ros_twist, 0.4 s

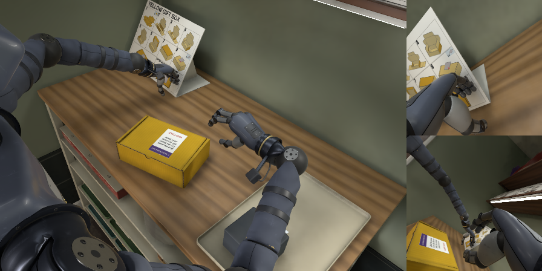R 556 2 1086, -3 79 -62, -2 62 79, 43, tips 15 18 124, 24 76 126, 6 76 126, -10 41 66, -21 39 59. L 731 458 933, 24 3 -97, -96 -13 -24, 63, tips 15 -8 124, 21 -86 125, 4 -86 125, -12 -86 122, -28 -88 109. Base. Camera 65 -452 1653, 52 54 -66, 74 -67 3

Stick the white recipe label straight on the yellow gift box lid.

right_twist: {linear: {x: 0.000, y: 0.000, z: 0.000}, angular: {x: 0.00, y: 0.00, z: 0.00}}
right_gripper: {position: 0.043}
right_thumb: {thumb_x: 0.000, thumb_y: 0.000, thumb_z: 0.000}
right_index: {index_x: 0.000, index_y: 0.000, index_z: 0.000}
right_middle: {middle_x: 0.000, middle_y: 0.000, middle_z: 0.000}
right_ring: {ring_x: 0.000, ring_y: 0.000, ring_z: 0.000}
right_little: {little_x: 0.000, little_y: 0.000, little_z: 0.000}
left_twist: {linear: {x: 0.025, y: -0.006, z: 0.000}, angular: {x: 0.00, y: -0.01, z: 0.05}}
left_gripper: {position: 0.063}
left_thumb: {thumb_x: 0.000, thumb_y: 0.000, thumb_z: 0.000}
left_index: {index_x: 0.000, index_y: 0.000, index_z: 0.000}
left_middle: {middle_x: 0.000, middle_y: 0.000, middle_z: 0.000}
left_ring: {ring_x: 0.000, ring_y: 0.000, ring_z: 0.000}
left_little: {little_x: 0.000, little_y: 0.000, little_z: 0.000}
cmd_vel: {linear: {x: 0.000, y: 0.000}, angular: {z: 0.000}}
